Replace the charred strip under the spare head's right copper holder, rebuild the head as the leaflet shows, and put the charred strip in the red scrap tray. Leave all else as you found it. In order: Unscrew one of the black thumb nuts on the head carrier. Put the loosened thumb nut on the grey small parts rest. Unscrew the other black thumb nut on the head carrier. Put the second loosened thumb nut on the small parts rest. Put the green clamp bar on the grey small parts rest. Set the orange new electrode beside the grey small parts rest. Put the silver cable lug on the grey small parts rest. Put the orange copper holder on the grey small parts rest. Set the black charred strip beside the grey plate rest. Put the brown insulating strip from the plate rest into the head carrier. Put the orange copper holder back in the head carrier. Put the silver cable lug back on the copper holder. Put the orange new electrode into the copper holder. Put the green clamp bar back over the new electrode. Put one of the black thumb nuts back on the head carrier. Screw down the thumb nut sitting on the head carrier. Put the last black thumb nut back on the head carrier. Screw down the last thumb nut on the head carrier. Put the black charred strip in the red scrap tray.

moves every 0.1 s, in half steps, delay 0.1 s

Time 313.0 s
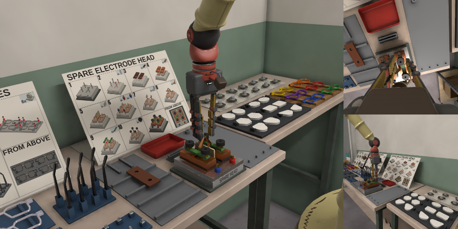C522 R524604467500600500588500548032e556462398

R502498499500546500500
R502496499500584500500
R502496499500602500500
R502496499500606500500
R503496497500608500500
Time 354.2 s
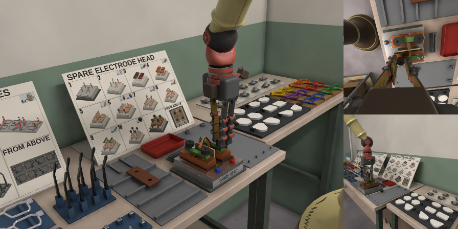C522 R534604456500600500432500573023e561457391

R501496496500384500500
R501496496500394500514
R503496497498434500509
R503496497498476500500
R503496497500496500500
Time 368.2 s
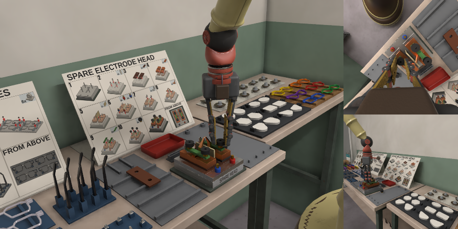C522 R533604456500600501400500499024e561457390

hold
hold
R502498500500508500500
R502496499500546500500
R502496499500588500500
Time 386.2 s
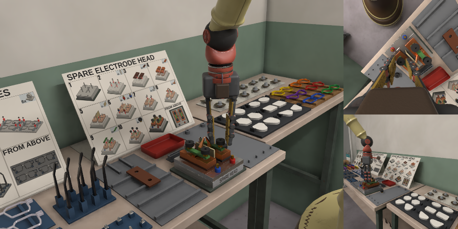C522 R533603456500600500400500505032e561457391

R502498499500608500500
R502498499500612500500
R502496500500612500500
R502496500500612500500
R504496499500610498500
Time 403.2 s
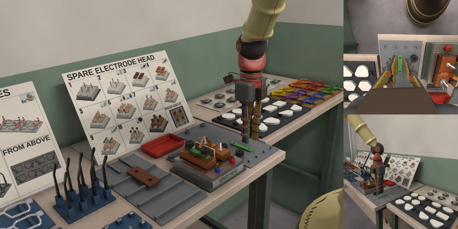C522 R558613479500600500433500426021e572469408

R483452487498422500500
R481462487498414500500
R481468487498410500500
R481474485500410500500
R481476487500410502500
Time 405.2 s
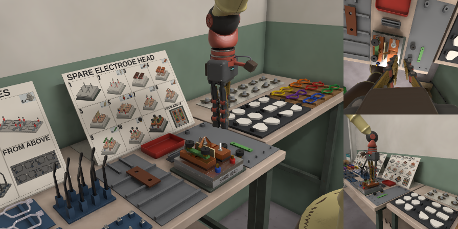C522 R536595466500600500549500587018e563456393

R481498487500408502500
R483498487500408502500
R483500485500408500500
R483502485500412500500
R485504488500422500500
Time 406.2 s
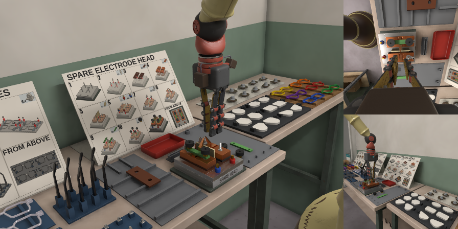C522 R528598461500600500433501574018e559457391

hold
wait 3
R502504499
R502514499
R502530499
R502540499
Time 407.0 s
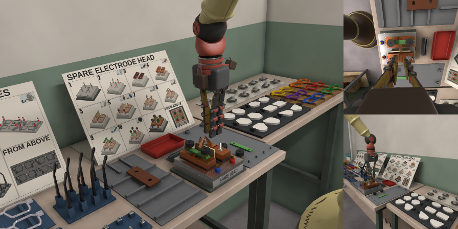C522 R528600461500600500433501574018e558457392

R502534499
R502520499
R503512497
R503508497
R502502499
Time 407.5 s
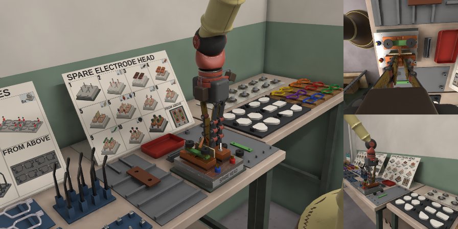C522 R528608461500600499433501574018e557462396

hold
R502498499500500500489
hold
Re493498511
hold
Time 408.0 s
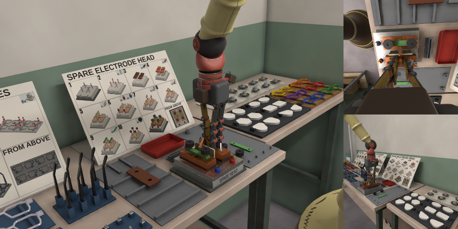C522 R528609461500600499433501574015e557462396

hold
hold
hold
R502496499500500500497
R502496499500500500497
R502496499500500500497
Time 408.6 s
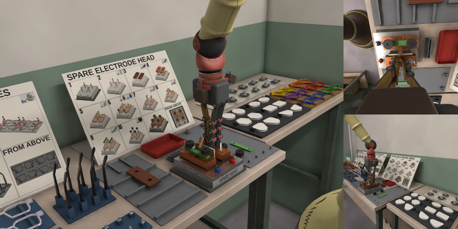C522 R528609461500600499433501574009e556462397

R502496499500500500497
R502496499502500500497
hold
hold
hold
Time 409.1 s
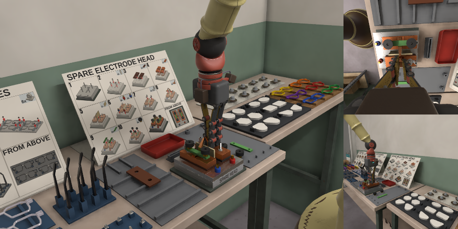C522 R528609461500600500433500574009e556461396

R502488499
R502478499
R502466499
R502460499
R502450500
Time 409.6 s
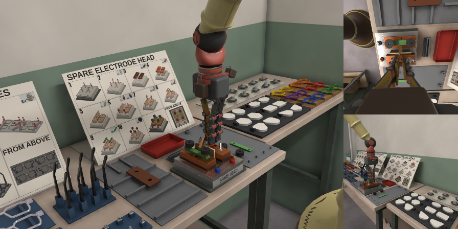C522 R528603461500600500433500574009e558458393

R502444507
R502452542
R503474577
R503502600498498500500
R504522606
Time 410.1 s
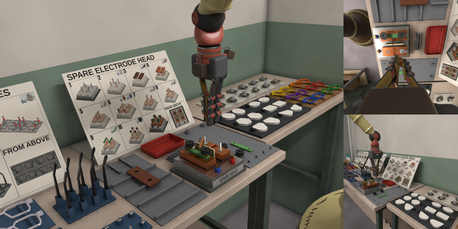C522 R528594472500600500433500574009e559458395

R503542596
R504556583502498500500
R503568561
R502574540
R503568519
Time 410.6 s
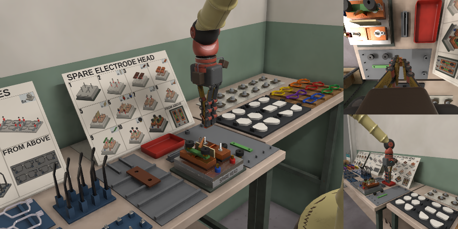C522 R528609495501600498431502573009e557476414

R502552507
R502536499
R503526497
R503518497
R502510499
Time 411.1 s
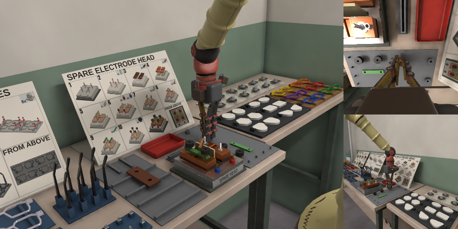C522 R528621497501600499431501573009e555485419

R502504500
R502502499
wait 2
R502500499500500500509
R502498499
hold
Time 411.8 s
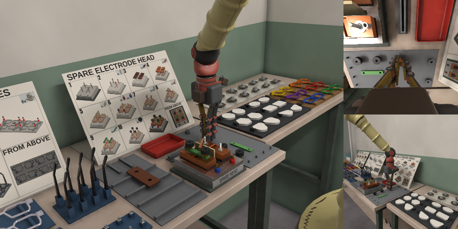C522 R528622497501600500431501573009e555487420

hold
hold
hold
hold
hold
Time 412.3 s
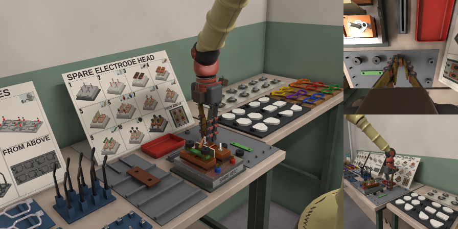C522 R528622497501600500431501573018e555486420

hold
R502486499
R502474499
R502462499
R502456499
R500444498500502502500
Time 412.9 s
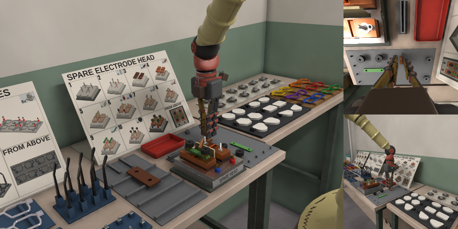C522 R528617497501600500431501573018e555484418

R500434494500510502500
R497438481500534500500
R493448463500560500500
R489462456500576500500
R487472453498582500500
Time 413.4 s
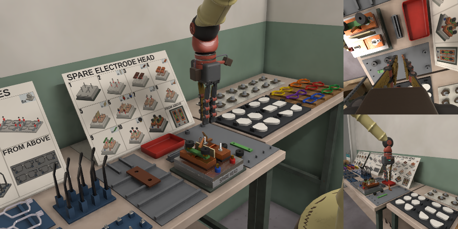C522 R527602492500600501458499591018e557473411

R486484451498584500500
R485488453498586500500
R487492453500586500500
R488496451500584500500
R489500454500578500500
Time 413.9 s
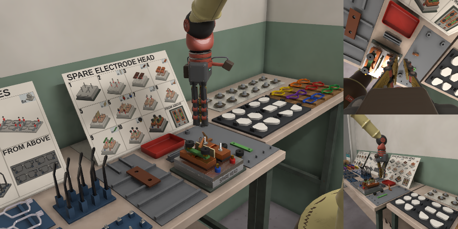C522 R522599479500600500535500594018e555466403

R491502463500570502500
R495508472498550501500
R498510483498528500500
R500504494500512500500
hold
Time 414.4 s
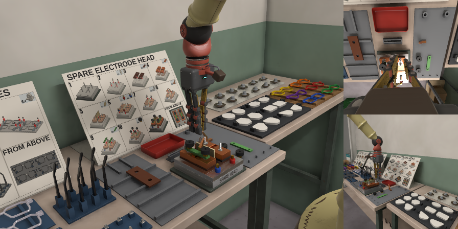C522 R520602472500600500574500567018e554464399

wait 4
R502498499
hold
hold
hold
R502504499
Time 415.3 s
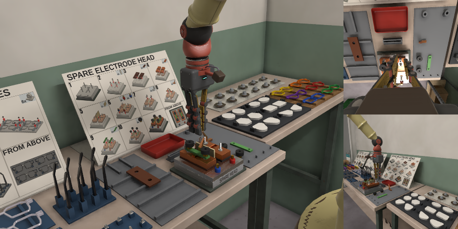C522 R520602472500600500574500567018e554464399

R502512499
R503524497
R502528499
R502522499
R502512499
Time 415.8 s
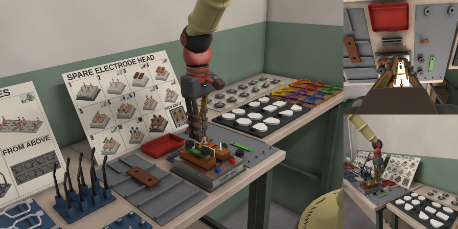C522 R520608472500600500574500567018e553466401

R503504497
hold
hold
R502498499500500500482
hold
hold
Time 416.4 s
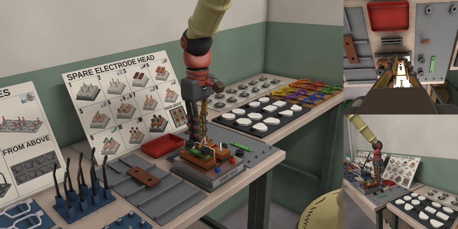C522 R520609471500600500574500567018e552468402

hold
hold
R502496499
hold
hold
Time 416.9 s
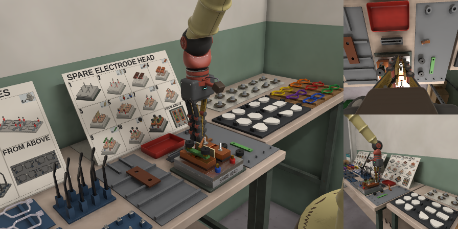C522 R520609472500600500574500567008e552468402

hold
hold
hold
hold
R502486499
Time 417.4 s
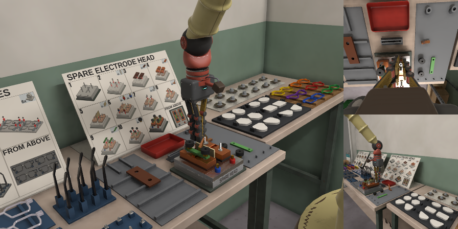C522 R520609472500600500574500567007e552468402

R502474499
R502462499
R504456499
R511448505
R525446515
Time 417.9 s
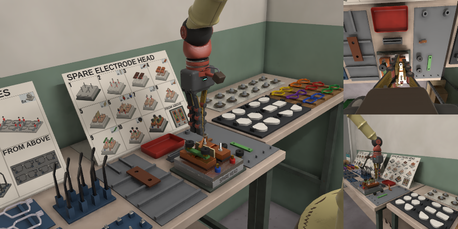C522 R520601472500600500574500567007e554464399

R556460533
R586482551
R600504561
R600518561
R595534555
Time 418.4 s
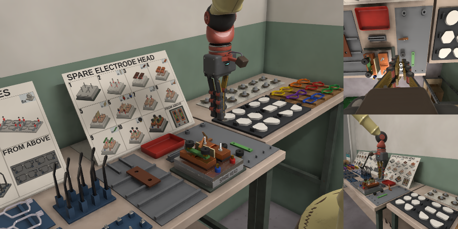C522 R539596483499600499574501567007e563463402

R590548552
R575564544
R558578531
R535576517
R515562506
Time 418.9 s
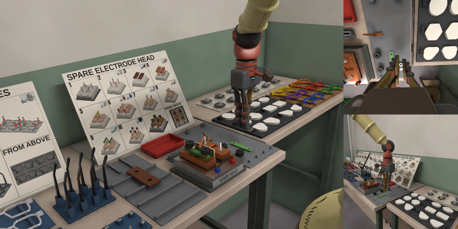C522 R559613495500600499574501567007e572475415

R502544500
R499530496
R499520496
R500514498
R500506498
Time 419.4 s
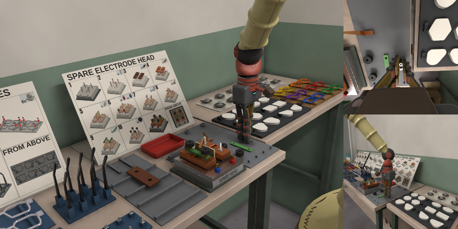C522 R560623496500600500574500567007e572482420

hold
hold
R500498498500500500514
R500498498500500500511
hold
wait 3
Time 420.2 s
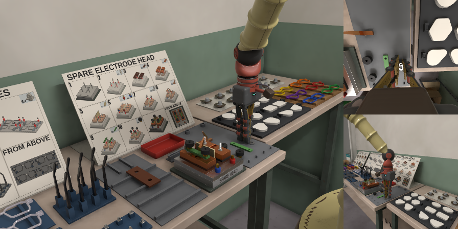C522 R560624496500600500574500567013e572482420

hold
hold
R500488498
R500476498500500502540
R500464498500500502540
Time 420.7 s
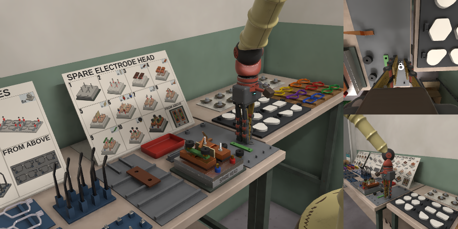C522 R560623496500600500574500567018e572482420

R501456496500498500540
R494446490500490500540
R486438482500478500540
R473438468500460500540
R462442455500446500540
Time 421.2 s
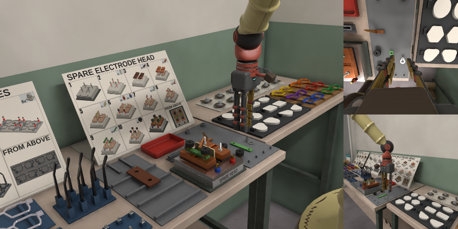C522 R558610493500600500566500576042e572474414

R455454449500436500540
R454464447498432500540
R454474447498430500540
R454480447500430500537
R452486445500430500500
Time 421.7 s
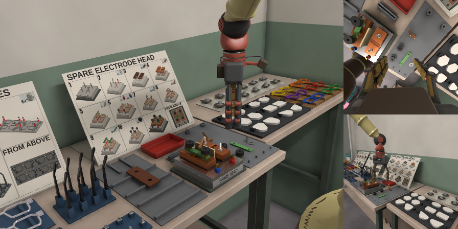C522 R545600480500600500509500600087e567463403

R453492443498428501500
R455498443498428501500
R456504447498432501500
R462510453498442500500
R470516464500454500500
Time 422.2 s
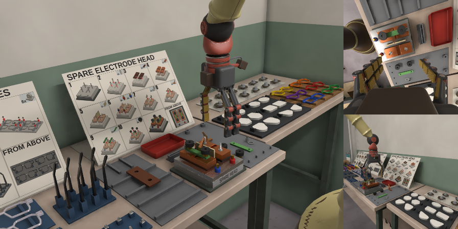C522 R532600466500600500447500584110e561459395

R485518478500474502500
R496514491500490502500
R502506499
hold
R502496499
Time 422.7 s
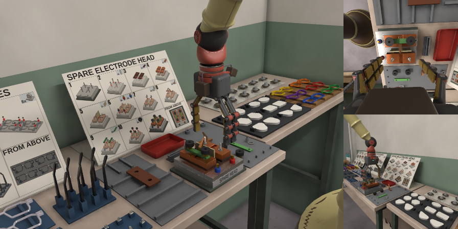C522 R529604462500600500433500574110e558460394

hold
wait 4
R502504499
R502512499
R502518499
R502520499
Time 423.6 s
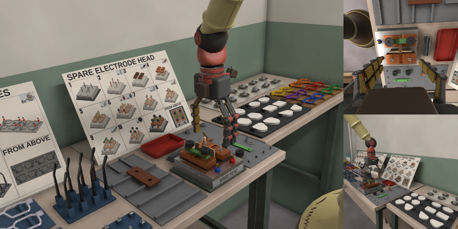C522 R529606462500600500433500574110e558461395

R503524497
R502524499
R502518499
R502512499
hold
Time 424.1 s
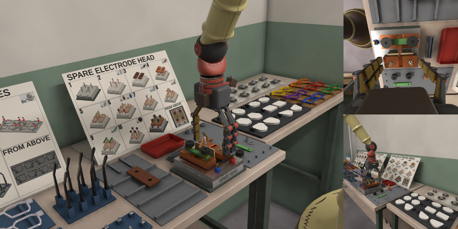C522 R529612462500600500433500574110e556464398

R502500499
R502496499500500500481
hold
hold
hold
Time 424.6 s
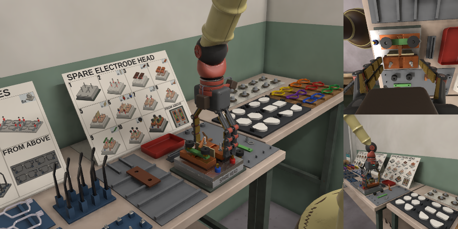C522 R529613462501600500433501574110e556465399

hold
hold
hold
hold
hold
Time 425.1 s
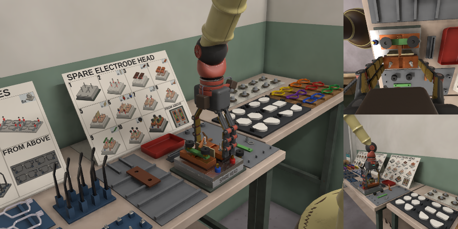C522 R529613462500600500433501574103e556465399

hold
hold
hold
R502488499
R502478499
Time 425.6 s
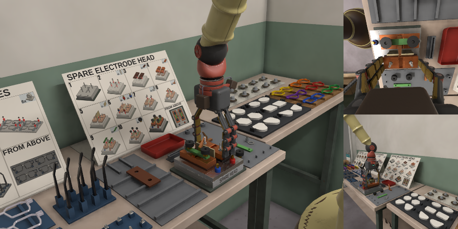C522 R529613462500600500433501574103e556465399

R500462500
R500452498
R502440499
R504434507
R512444542
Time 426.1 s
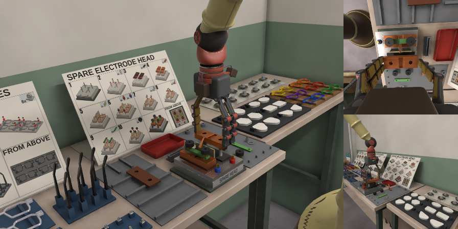C522 R529603462500600500433500574103e558460394

R519462579
R525484603
R525496612
R524506607
R525514603
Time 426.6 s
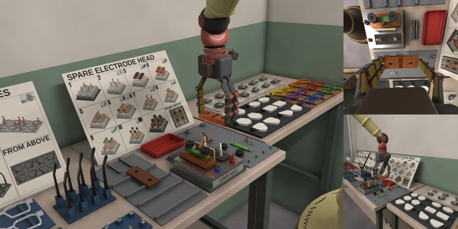C522 R534598486501600498433502574103e561465404

R524528599
R523542595
R520560577
R515570555
R508564527
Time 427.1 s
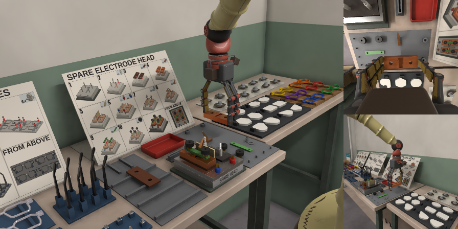C522 R539610510501600498433502574103e562485422

R502548507
R500532498
R501524496
R500516498
R500510500
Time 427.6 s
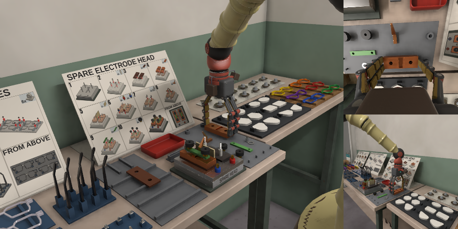C522 R540623512501600499433501574103e562495427

hold
R503500497
R503500497
hold
R503502497500500500514
R503500497500500500508
R501498496
